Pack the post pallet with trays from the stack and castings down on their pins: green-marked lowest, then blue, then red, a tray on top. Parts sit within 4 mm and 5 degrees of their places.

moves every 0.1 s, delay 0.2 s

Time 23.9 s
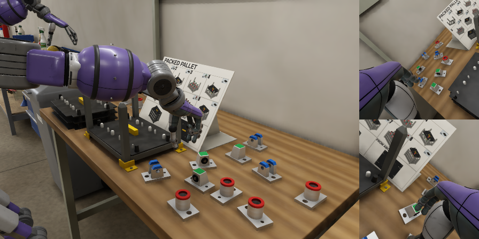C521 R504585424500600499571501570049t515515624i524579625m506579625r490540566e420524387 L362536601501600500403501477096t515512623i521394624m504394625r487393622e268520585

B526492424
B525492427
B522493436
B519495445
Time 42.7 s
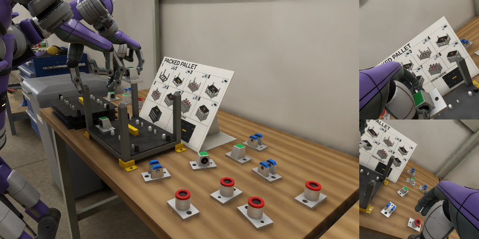C521 R455537396500600500590500544045t515517624i523577625m506577625r490540566e379523350 L459548483500600501421501439029t516475624i524431625m506431625r490457556e416492542

Re500500499 L500536458e512528460
L500545468e513540470
L500550478500499499500e512550479
L500552487e509556488
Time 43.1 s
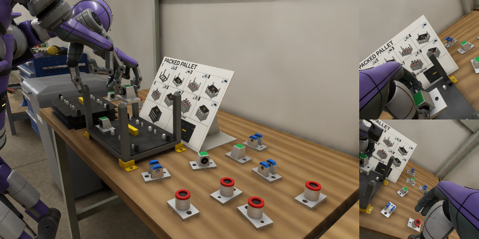C521 R455536396500600500590500544045t515517624i523577625m506577625r490540566e379523350 L459560463500600500422500438029t516475624i524431625m506431625r490457556e422499522

L499552492e506554493
L500542497e502541498
L499533499e500532499
L500516499e499518500
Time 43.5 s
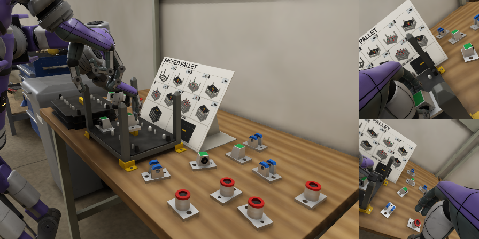C521 R456537396500600500590500544045t515517624i523577625m506577625r490540566e379523350 L459581458500600501422501437029t516475624i524431625m506431625r490457556e426521515

Le499507500
hold
hold
L498506501499500498500
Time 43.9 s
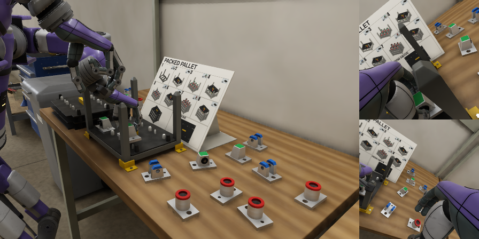C521 R456536396500600500590500544045t515517624i523577625m506577625r490540566e379523350 L459588458500600501422501437029t516475624i524431625m506431625r490457556e426530515

L497511500499501497500e500512503
L497514500t502467487m499516494e499516502
L499512500500501499500e499514501
L500511500e498513500
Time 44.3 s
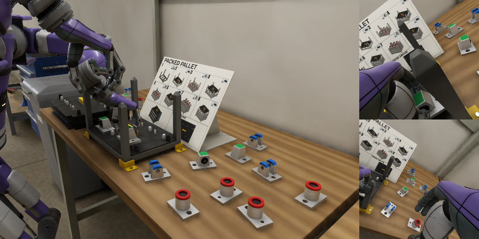C521 R455537396500600500590500544045t515517624i523577625m506577625r490540566e379523350 L458591458503600500422502438029t516475624i524431625m506431625r490457556e426532516

L500511500e498514500
hold
L500502500
Lt503466487m500516494
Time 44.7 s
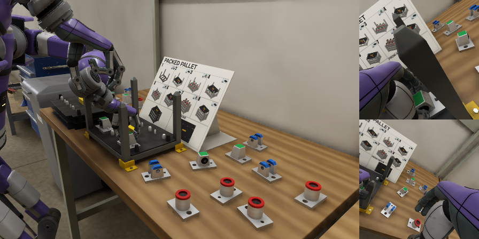C521 R455536396500600500590500544045t515517624i523577625m506577625r490540566e379523350 L458595458504600500422503438029t515475624i524431625m506431625r490457556e425538516

L500502500500500500500t503465486
Lt502473491i498514497m500512496
Lt501491498i499505499m500504499
L500501500t500501500i500499500m499500500
Lt500501500i500499500m499499500
L500498500t500501500i500498500m500498500
L499488501t500501500i500498500m500498500
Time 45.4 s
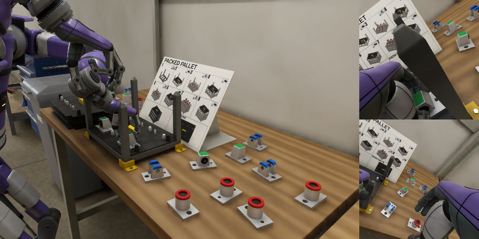C521 R455537396500600500590500544045t515517624i523577625m506577625r490540566e379523350 L458595458504600500422503438031t515477624i524430625m506430625r490457556e425538516

L499476502500502500500t500506500i500494500m500494500r500501502
L499465504500509500500t500510500i500491500m500491500r500501505
L498459507500515500500t500508500i500493500m501493500r500501505e503472522
L496459512500519501500t500504500r500501506e502462530
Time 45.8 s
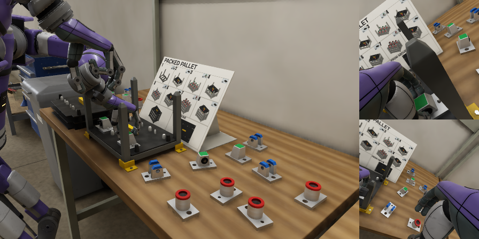C521 R455537396500600500590500544045t515517624i523577625m506577625r490540566e379523350 L458590458504600500421503439037t515479624i524427625m505427625r490457556e425536517

L493460518500520501500r500501505e499460537
L490467526500520501500r500501504e495471545
L488472533500520500500r500501503e490480552
L487482538500520501500e485489557
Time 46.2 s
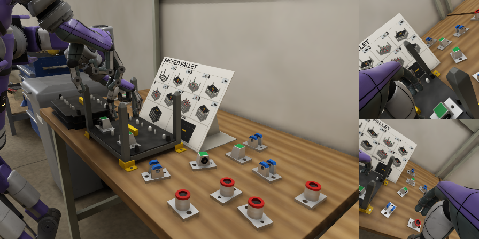C521 R455537396500600500590500544045t515517624i523577625m506577625r490540566e379523350 L456574463503600499408503460051t515487624i524420625m506420625r490459563e426522528

L486487540500520501500
L486493541501520501500
L486496542501520501500e470508558
L486498543500520501500e463510558
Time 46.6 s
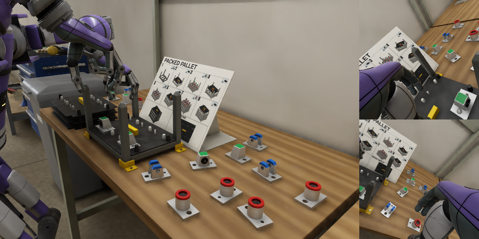C521 R455536396500600500590500544045t515517624i523577625m506577625r490540566e379523350 L451565478503600498401503488051t515486624i524420625m506420625r490460566e420516551

L486500543500520501500e457509555
L486501543500520500500e451506551
L487503543500520500500
L488504544500520501500
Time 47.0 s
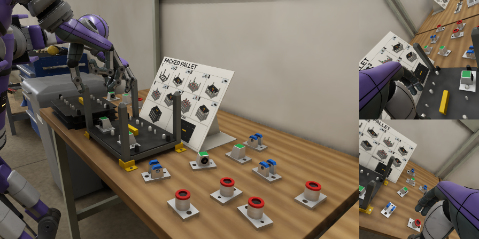C521 R455537396500600500590500544045t515517624i523577625m506577625r490540566e379523350 L445564495502600498401502517051t515486624i524420625m506420625r490460566e405520575

L489503543501520501500
L490504544501520501500
L490505544500521500500
L491505543500520500500
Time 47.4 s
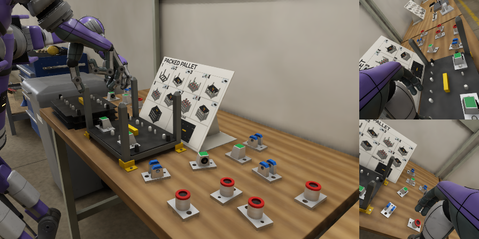C521 R455536396500600500590500544045t515517624i523577625m506577625r490540566e379523350 L440565513501600498410502544051t515486624i524420625m506420625r490460566e383522592

L492504545501520500500
L493504545501520500500
L494504545501521500500
L495505544500521500500
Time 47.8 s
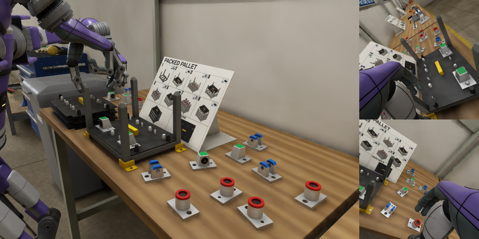C521 R455536396500600500590500544045t515517624i523577625m506577625r490540566e379523350 L436567531500600498426502567051t515486624i524420625m506420625r490460566e364524599

L496505544500521500500
L496505543501520500500
L496506544501520500500
L497506545501521500500e508499499
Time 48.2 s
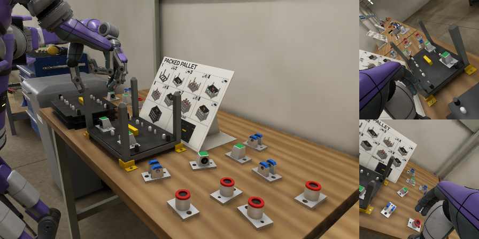C521 R455536396500600500590500544045t515517624i523577625m506577625r490540566e379523350 L433569549500600498449502586051t515486624i524420625m506420625r490460566e356525600

L498507544501521500500e511497499
L499507544501521500500e516500498
L500509544502520501500e520503497
L500509543502520500500
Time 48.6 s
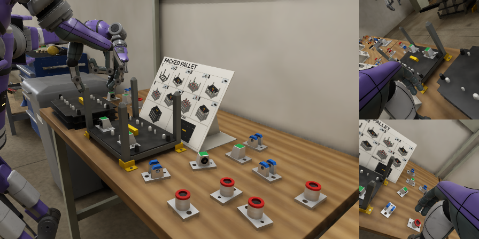C521 R455536396500600500590500544045t515517624i523577625m506577625r490540566e379523350 L432571568500600498476502597051t515486624i524420625m506420625r490460566e357525600

L500512543502521500500
L500515542502521500500
L500519540502521501500e532503491
L500526534502520501500e532504489
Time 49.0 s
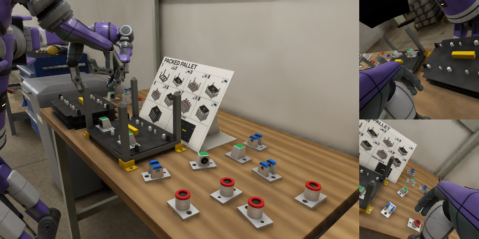C521 R455536396500600500590500544045t515517624i523577625m506577625r490540566e379523350 L432575586500600498504502600051t515486624i524420625m506420625r490460566e365526598

L501531528502520500500
L500533517502518500500
L500529508502514500500
L500518503502508501500
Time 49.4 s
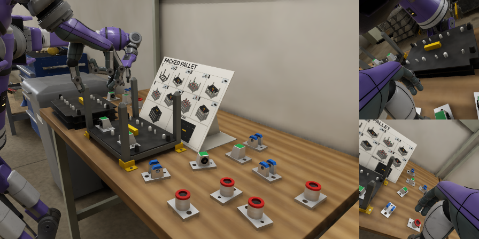C521 R455536396500600500590500544045t515517624i523577625m506577625r490540566e379523350 L431584600500600498532501595051t515486624i524420625m506420625r490460566e378529594

hold
L501501500501501500500
hold
L500501500
